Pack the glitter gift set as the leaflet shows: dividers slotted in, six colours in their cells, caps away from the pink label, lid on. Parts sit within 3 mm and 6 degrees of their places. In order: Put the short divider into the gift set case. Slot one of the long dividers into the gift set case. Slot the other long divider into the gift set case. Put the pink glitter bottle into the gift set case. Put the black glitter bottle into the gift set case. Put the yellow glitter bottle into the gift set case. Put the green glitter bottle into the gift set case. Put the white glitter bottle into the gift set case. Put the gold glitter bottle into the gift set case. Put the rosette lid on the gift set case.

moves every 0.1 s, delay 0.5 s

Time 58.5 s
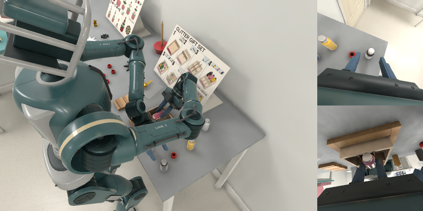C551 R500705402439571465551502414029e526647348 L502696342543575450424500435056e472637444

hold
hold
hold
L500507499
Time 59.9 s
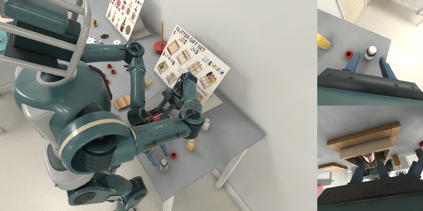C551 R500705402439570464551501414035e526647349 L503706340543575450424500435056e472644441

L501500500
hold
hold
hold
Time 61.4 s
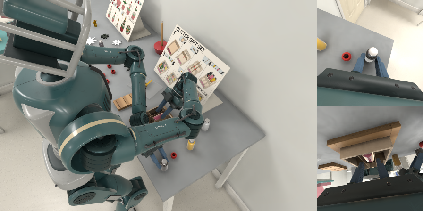C551 R500705402439570464551501414035e526647349 L505710338544575450424500435029e472647438

R508488489506497495500
R511490484509496492500
R514493481512495490500
R515495480513494490500
R516496480513494490500
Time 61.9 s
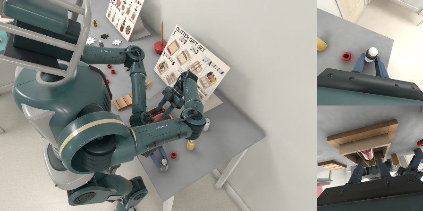C551 R501702401440572465552502415045e527645347 L505710338544575450424500435029e472647438

R516497480513494490500
R515496481513494490500
R515496481512494490500
R514496480512494490500
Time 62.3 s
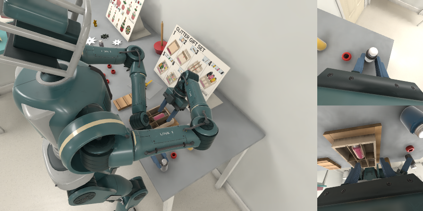C551 R506698394452584474559508419056e533640335 L505710338544575450424500434029e472647438

R514496480513494490500
R515495480513494489500
R515495481512494489500
R514495482512493490500
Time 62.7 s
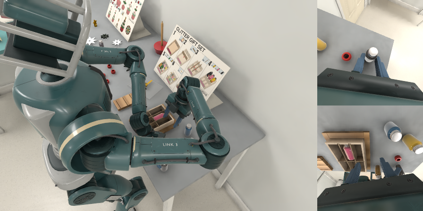C551 R513696385469594488568513427056e537636318 L505710338544575450424500435029e472647438

R514496482513493490500
R514496482513494490500 L500499500
R513496483513494490500 L500495501501500501500
R512498484513494490500 L499491503501499503500
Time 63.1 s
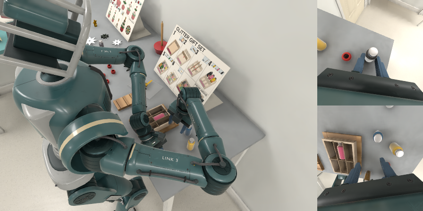C551 R519694376485599505576515437056e537633300 L505710338544575450424500435029e472647438

R511501486513494490500 L499489508501497506500
R510504488513494489500 L501489515501494508500
R509506490513494489500 L501492520502492511500
R508507491513494490500 L501494523502491514500
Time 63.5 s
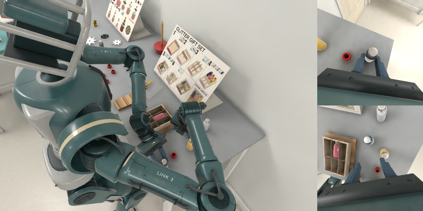C551 R525692368499597524585514448056e531632281 L505710338543575450424500434029e472647438

R507507491512495491500 L502494525502491515500
R506506492510496491500 L501494525503491514500
R504504495508496493500 L500495524503491514500
R502502497506497496500 L500495522502490515500
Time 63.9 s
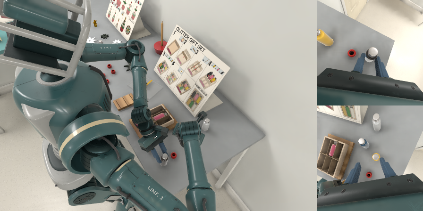C551 R530692362512589544591508459056e521631265 L505706343539580454429494430029e473641440

R502501498 L500495520502490515500
R501501499 L498497519503491515500
L498497518503491515500
L498496516502490514500
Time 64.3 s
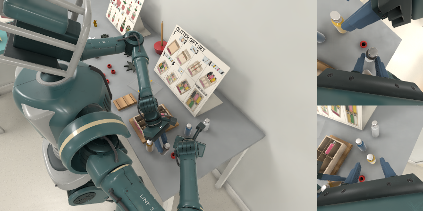C551 R533695358520578559594501467056e512630255 L505703354526589462442483420029e472634445

L499496516502490514500
L499496516503491515500
L498496515503491515500
L498496515503491514500
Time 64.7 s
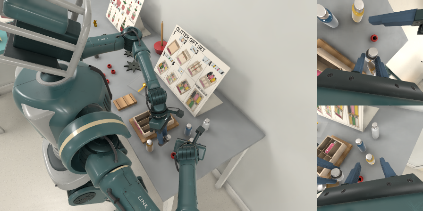C551 R533695358520575563595500469056e509629253 L505701363510594468460475412029e471630448

L498496515502490514500
L498495514502490515500
L499495515502491515500
L499496515503491515500
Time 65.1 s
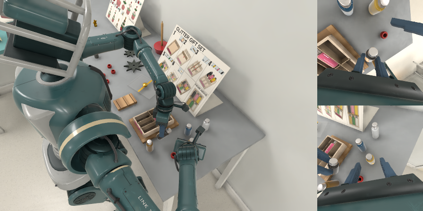C551 R533696358520575563595500469056e510629253 L504699370492596472480471406029e470630449

L497496516503491514500
L496496518503491514500
L495498522502490515500
L495500524502490515500
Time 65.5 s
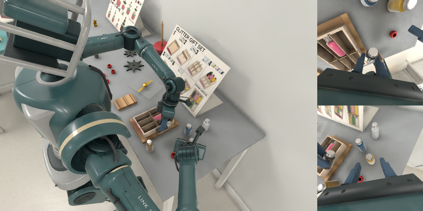C551 R533696358520575563595500469056e510629253 L503697377475593473501472404029e470630450

L494501527503491514500
L492501528503491514500
L492501528502490515500
L494502527502491515500
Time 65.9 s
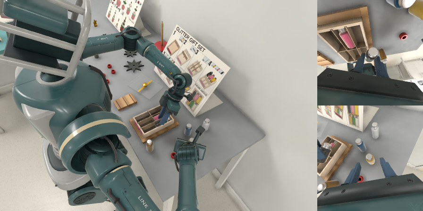C551 R533695358520575563595500469056e510629253 L502695385459587472520479404029e470631450

L495504525502493512500
L496506520502494510500
L497508512502496507500
L499508506501498503500
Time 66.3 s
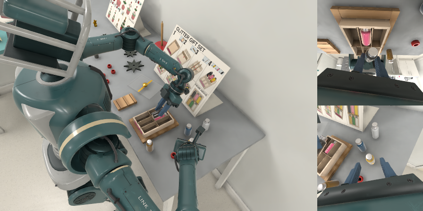C551 R533695358520575563595500469056e510629253 L498696397445577468538489408029e467634453

L499507502500499501500
L500506501
L500504500
L500502500
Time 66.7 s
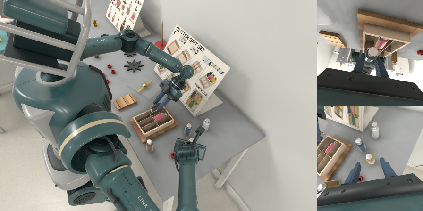C551 R533695358520575563595500469056e510629253 L496698407436567463550499413029e466637455

hold
hold
hold
hold
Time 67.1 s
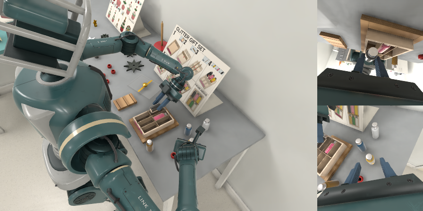C551 R533696358520575563595500469056e510629253 L496701408435566462551500414029e465640454

L500501499
L500503499
L500505500
L500505500
L499505499e502499498
L499506500
L500505501
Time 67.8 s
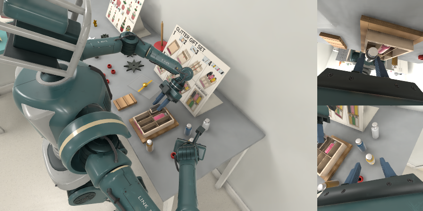C551 R533696358520575563595500469056e510629253 L496701408435566462551500414029e465640454

L500505501
hold
hold
hold
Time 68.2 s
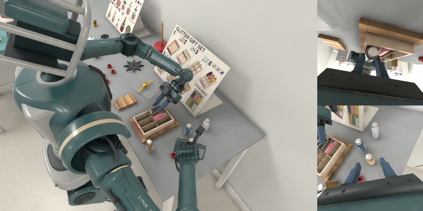C551 R533695358520575563595500469056e510629253 L496703407435566462551500414029e466641454

L500500500500500500515
L500500500500500500506
hold
hold
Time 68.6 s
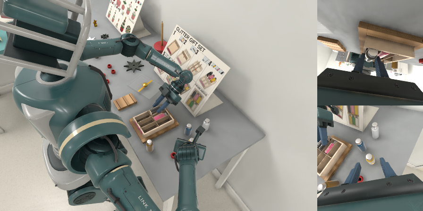C551 R533696358520575563595501469056e510629253 L496705408435566462551500414029e466641453

hold
hold
R500506501
R499514503
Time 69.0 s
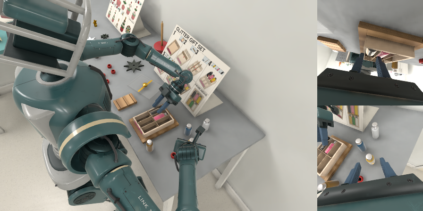C551 R533696358520575563595501469056e510629253 L496705408435566462551500414035e466641453

R500520505
R501522507
R502520507500501499500
R502516507
R502511506
R502507504
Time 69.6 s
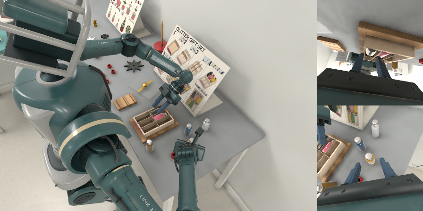C551 R533700359520575563595500469056e511630254 L496705408435566462551500414035e466641453

R502503502
R501501501
hold
hold
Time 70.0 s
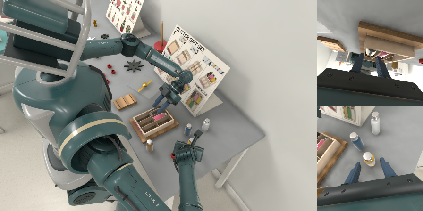C551 R534708362521575562595500468056e515635258 L496705408435566462551500414035e466641453

R499500500499500501468
hold
R500500501
hold
hold
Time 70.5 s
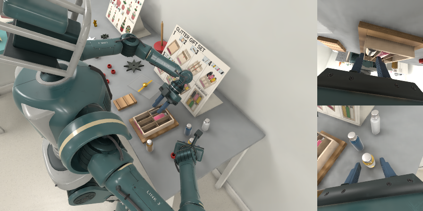C551 R535709363521575562595500468056e516636260 L496705408435566462551500414035e466641453

hold
hold
hold
R500495500499500501500 L499495501
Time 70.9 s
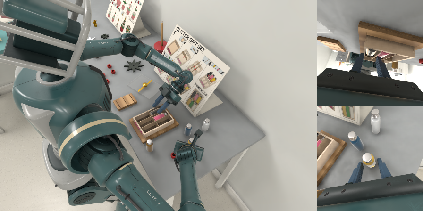C551 R534709363521576562595500468037e516636260 L496705408435566462551500414035e466641453

R498490502498501502500e504492502 L497490503502499500521
R495487505495503504500e508493507 L493488508504496500500
R491485508492504506500e510498510 L488489514507494499500
R488486510489504509500 L483492522510492499500
R486487511487505511500 L480496527513490499500
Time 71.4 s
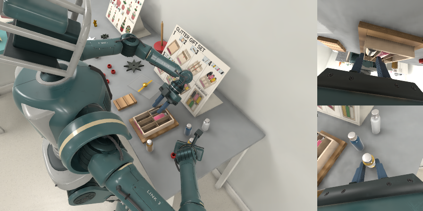C551 R535709363520576562595500468029e516636260 L496705408435566462551500414035e466641453

R486487512486506511500 L477499529514490500500
R485488512486506511500 L475500530514490500500
R487492512486506511500 L475500530514489499500e473483523
R489496511486506511500 L476500530514489499500e472481521
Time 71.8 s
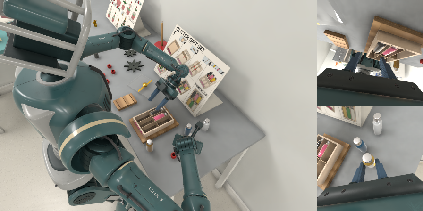C551 R532703365517583553593504463029e519634263 L492700412438570464556507418056e462637460

R490499510487506511500 L477501531514489499500
R490500509487506511500e512497534 L477501531514489499500
R490500510487505511500e510496535 L476499530514490499500
R490500510486505510500e508500533 L475500529514490500500
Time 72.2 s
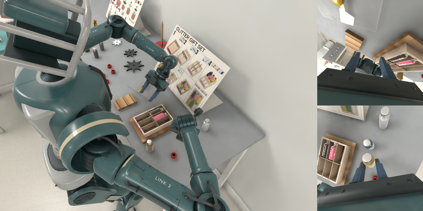C551 R526698371506594534588511453029e528634275 L481700426445578470569523431056e451630472

R490501510486506510500 L476500530514489500500
R490500511487506511500 L476500531514489499500
R490500511487506511500 L475500531514490499500
R490499511487506511500 L475500530514490499500
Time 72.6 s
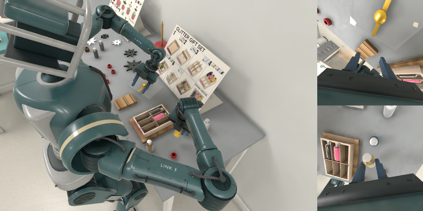C551 R521697375491599513581515443029e534634291 L471700440451584479580534450056e438623481

R489499511487506511500 L476499530514489499500
R488499511487506511500 L475498531514489500500e466503505
R488499513486506510500 L475498531515490500500e469506503
R488498514486506510500 L476499531515490500500e469502502
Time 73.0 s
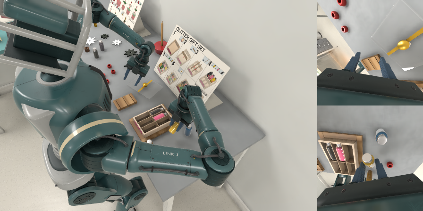C551 R517698380475597494573515433029e537635306 L460701454455589489587541473056e424618486

R488498514487506511500 L476499532514489499500e471500500
R488498514487506511500 L476500532514489499500e471501499
R489500513488505509500 L476500531515489499500e470508498
R491503511491504507500 L476498531515490500500e470510497
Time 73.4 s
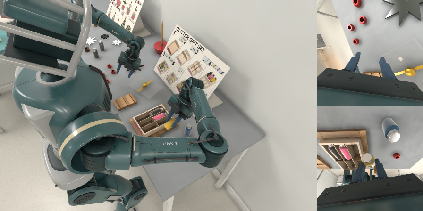C551 R512697385457588478563512424029e537637320 L449700468457590502590543497056e410617489

R494506507494503505500 L475497531514490500500e473507496
R497508503496502503500 L476498530514489499500e476503494
R499507502 L475498530514489499500
R499506500 L475497531515489499500
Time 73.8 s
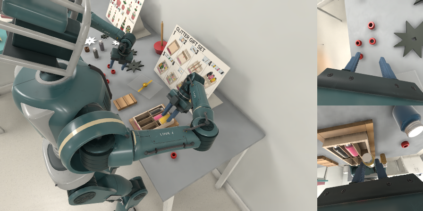C551 R507697391441573466555505416029e533640334 L438700482457589514589539522056e396618489

R500504500500500500500 L475497530515489499500
L475497530514490500500
R500501500 L475497531514490500500
L476497530514489499500
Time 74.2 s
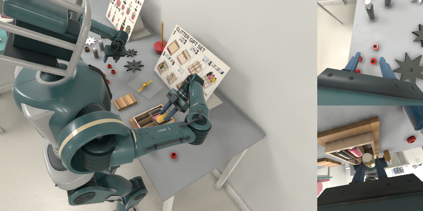C551 R504699394435566462551501414029e530644342 L427699496455585526584531544056e384621487

R500500500 L477497528514490499500
L479498526512492499500
L484499520509494500500
L490500513506496500500
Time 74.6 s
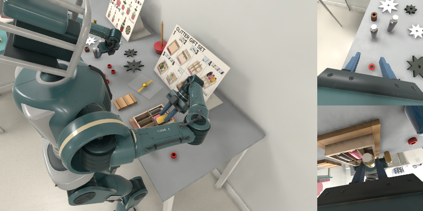C551 R504701394435566462551501414029e529645342 L416697510451579536576518563056e375624484

L495500506503498500500
hold
hold
hold
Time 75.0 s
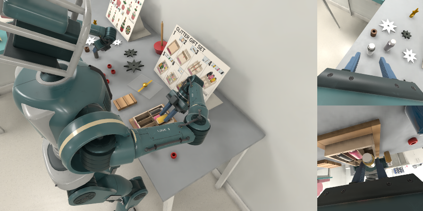C551 R504701394435566462551501414029e529645342 L406696522446572543566504575056e369625482

R501500501500500501500
R502499502
R502499502
R501501501
R501503500
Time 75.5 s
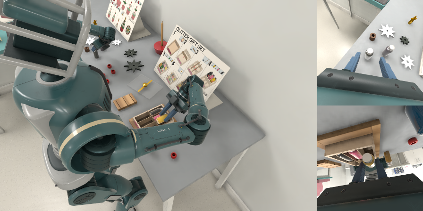C551 R504701394435566462551501414029e529645342 L404696525445570545563501577056e368625481

R500505500
R500505500
R499505499
R499505499
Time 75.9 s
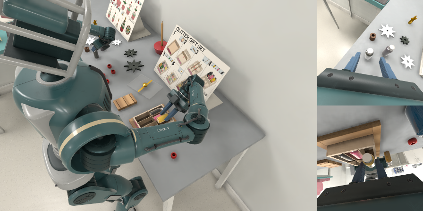C551 R505701395434565462551501414029e529645343 L404696525445570545564501577056e368625481

R499506500
R500506501
hold
hold
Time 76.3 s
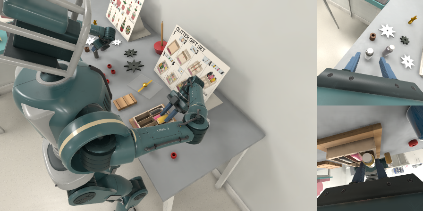C551 R505703395434565462551501414029e528646343 L404696525445570545564501577056e368625481

hold
R500500500500500500515
R500500500500500500506
hold
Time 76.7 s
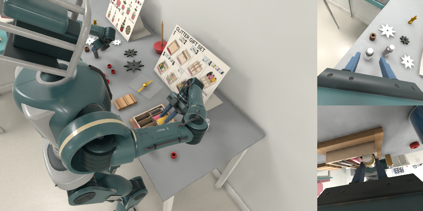C551 R505705395434565462551501414029e528647344 L404696525445570545564501577056e368625481

hold
hold
hold
L499507501
L498515502
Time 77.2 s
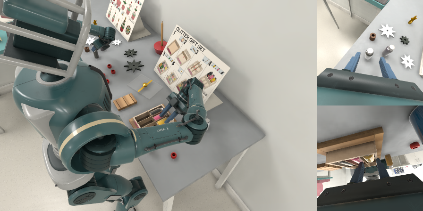C551 R505705395434565462551501414035e528647344 L404696525445570545564501577056e368625481

L496521503
L495523504
L494521504
L494517504
L495512504
L496508503
